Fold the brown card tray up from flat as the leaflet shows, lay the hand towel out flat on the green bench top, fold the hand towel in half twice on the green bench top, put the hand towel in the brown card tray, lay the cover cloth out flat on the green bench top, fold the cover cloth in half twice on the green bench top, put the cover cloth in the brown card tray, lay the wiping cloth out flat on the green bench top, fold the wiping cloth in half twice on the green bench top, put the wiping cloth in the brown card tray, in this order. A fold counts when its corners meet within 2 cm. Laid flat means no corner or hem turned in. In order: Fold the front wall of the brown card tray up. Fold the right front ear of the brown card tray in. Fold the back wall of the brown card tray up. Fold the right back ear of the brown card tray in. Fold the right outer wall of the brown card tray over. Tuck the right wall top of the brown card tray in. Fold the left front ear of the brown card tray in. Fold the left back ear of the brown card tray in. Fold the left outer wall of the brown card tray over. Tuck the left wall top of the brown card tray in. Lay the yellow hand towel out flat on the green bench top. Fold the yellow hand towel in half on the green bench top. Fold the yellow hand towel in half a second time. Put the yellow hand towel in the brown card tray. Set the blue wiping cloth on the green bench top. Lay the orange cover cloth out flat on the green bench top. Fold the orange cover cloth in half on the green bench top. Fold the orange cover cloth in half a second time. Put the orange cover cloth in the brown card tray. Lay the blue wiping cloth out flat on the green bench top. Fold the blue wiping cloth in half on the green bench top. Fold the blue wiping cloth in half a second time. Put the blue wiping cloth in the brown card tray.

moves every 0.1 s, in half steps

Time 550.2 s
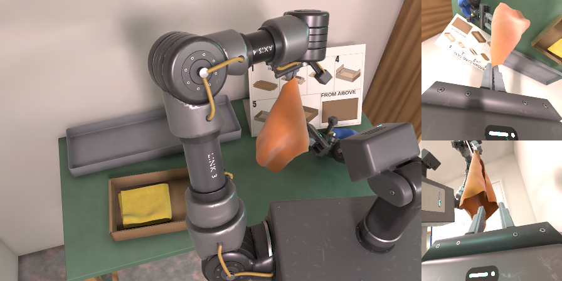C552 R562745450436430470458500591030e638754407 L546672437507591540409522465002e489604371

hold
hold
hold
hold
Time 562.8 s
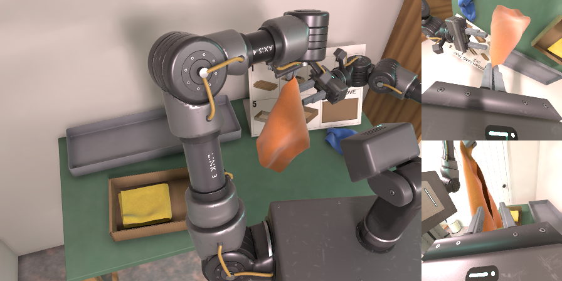C552 R556703447413497450450500587034e664702427 L546672437507591540409522465002e489604371

hold
hold
hold
hold
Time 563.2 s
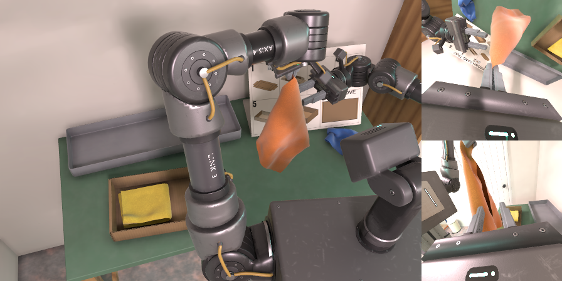C552 R556703447413497450450500587034e664702427 L546672437507591540409522465002e489604371

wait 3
R494492498
R488484495
R481476494
R474476493
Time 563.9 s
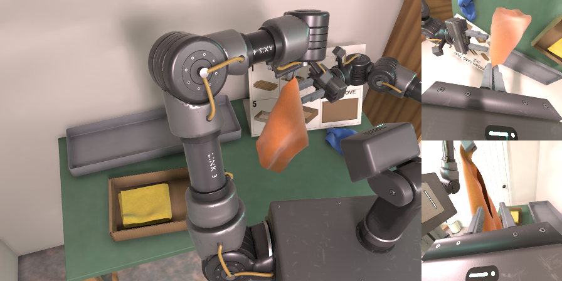C552 R554700447413497450450500587034e663701427 L546672437507591540409522465002e489604371

R467482490e476504506
R462492486
R459498480
R459498475
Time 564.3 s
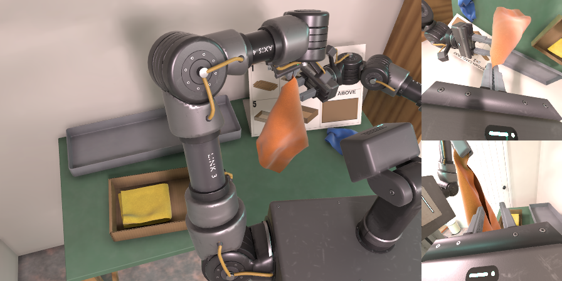C552 R547698444413497450450500587034e658702429 L546672437507591540409522465002e489604371

R461498474
R467498477
R472498481
R478498486
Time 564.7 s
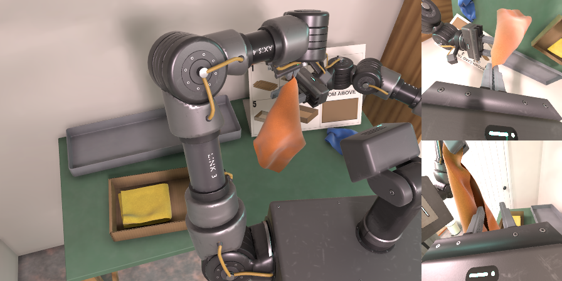C552 R540698439413497450450500587034e655703429 L546672437507591540409522465002e489604371

hold
R495500496
hold
hold
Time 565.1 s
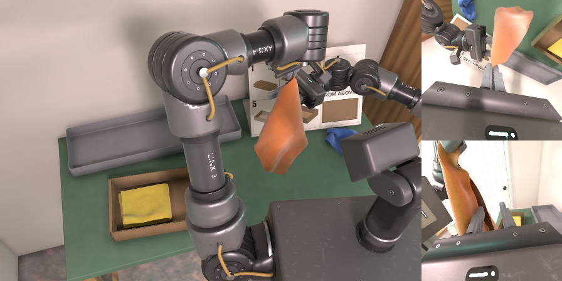C552 R538698438413497450450500587034e654703430 L546672437507591540409522465002e489604371

hold
hold
hold
hold
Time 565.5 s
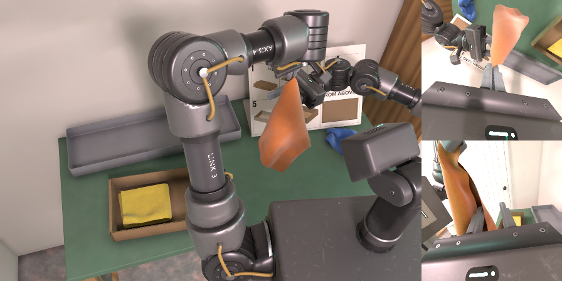C552 R538698438413497450450500587034e654703430 L546672437507591540409522465002e489604371

hold
hold
hold
hold
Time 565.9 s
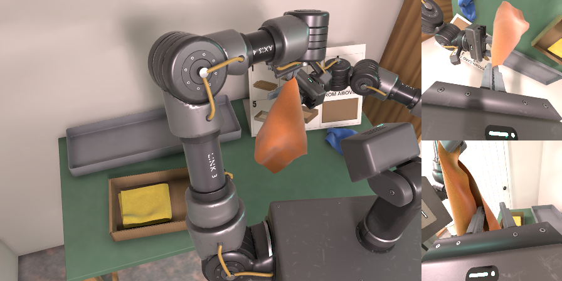C552 R538698438413497450450500587034e654703430 L546672437507591540409522465002e489604371

hold
hold
hold
hold
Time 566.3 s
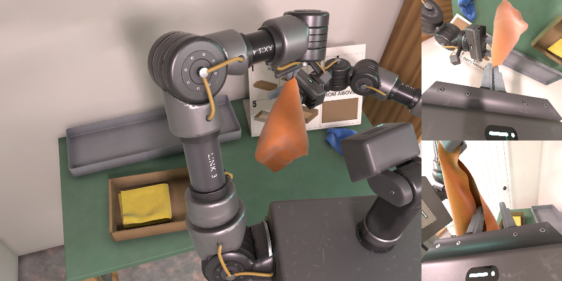C552 R538698438413497450450500587034e654703430 L546672437507591540409522465002e489604371

hold
hold
hold
hold
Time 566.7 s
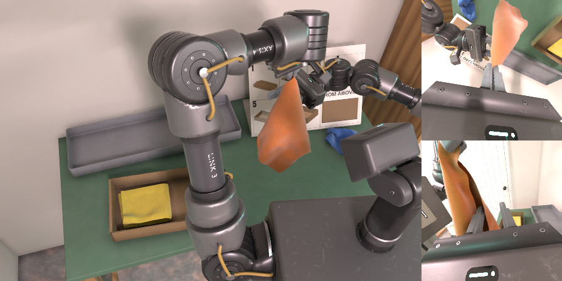C552 R538698438413497450450500587034e654703430 L546672437507591540409522465002e489604371

hold
hold
hold
hold
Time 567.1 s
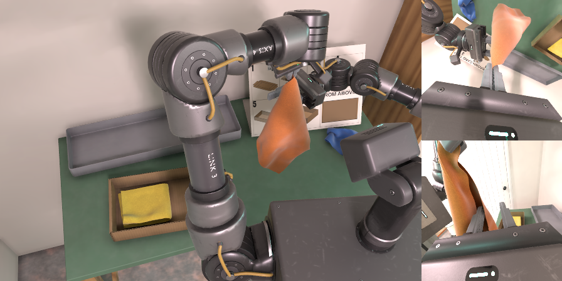C552 R538698438413497450450500587034e654703430 L546672437507591540409522465002e489604371

hold
hold
hold
hold
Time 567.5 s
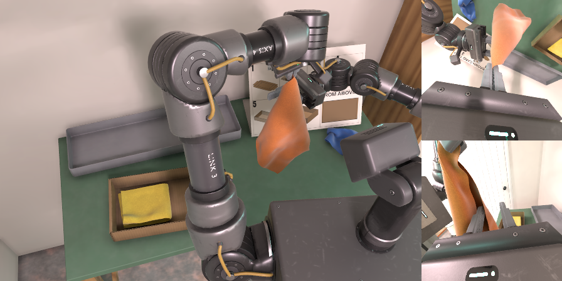C552 R538698438413497450450500587034e654703430 L546672437507591540409522465002e489604371

hold
hold
hold
hold
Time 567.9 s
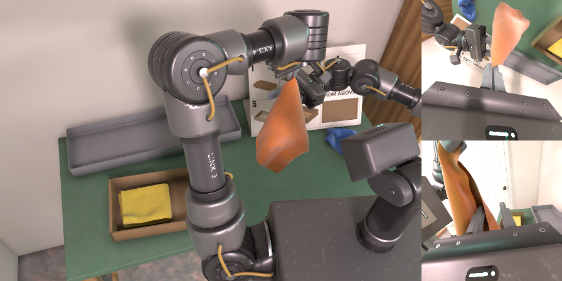C552 R538698438413497450450500587034e654703430 L546672437507591540409522465002e489604371

hold
hold
hold
hold
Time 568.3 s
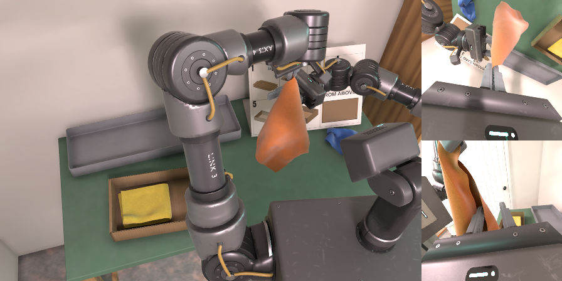C552 R538698438413497450450500587034e654703430 L546672437507591540409522465002e489604371

hold
hold
hold
hold
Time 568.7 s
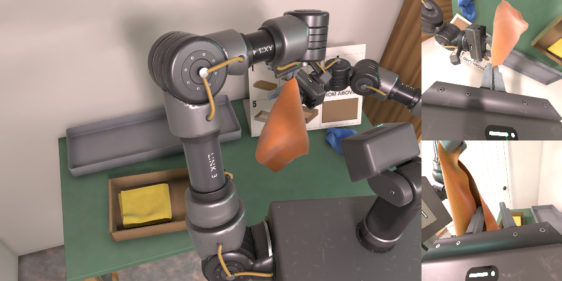C552 R538698438413497450450500587034e654703430 L546672437507591540409522465002e489604371

hold
hold
hold
hold
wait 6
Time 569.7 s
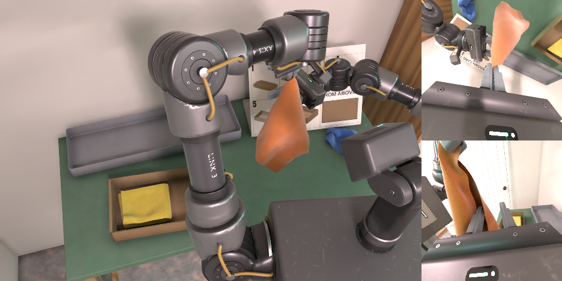C552 R538698438413497450450500587034e654703430 L546672437507591540409522465002e489604371

hold
hold
hold
R495500496
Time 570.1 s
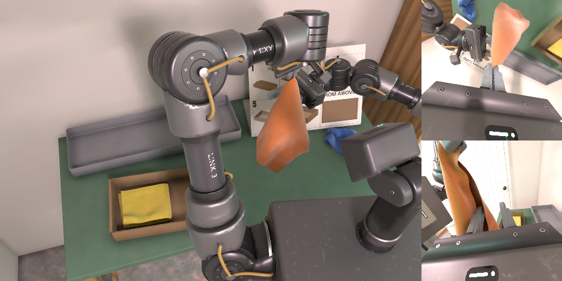C552 R538698438413497450450500587034e654703430 L546672437507591540409522465002e489604371

R492500493
R489500491
R489500491
R488500489
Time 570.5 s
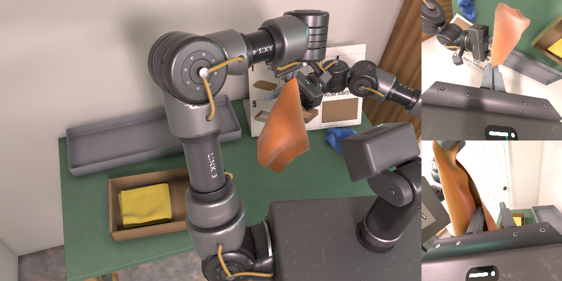C552 R536698437413497450450500587034e653703430 L546672437507591540409522465002e489604371

R488500492
hold
hold
hold
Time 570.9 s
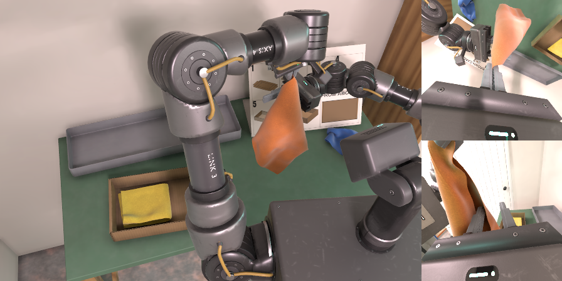C552 R535698436413497450450500587034e652703430 L546672437507591540409522465002e489604371

hold
hold
hold
hold
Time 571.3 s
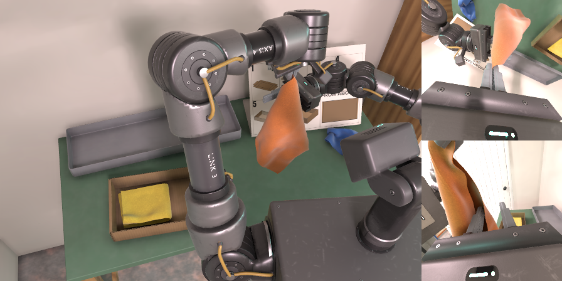C552 R535698436413497450450500587034e652703430 L546672437507591540409522465002e489604371

hold
hold
hold
hold
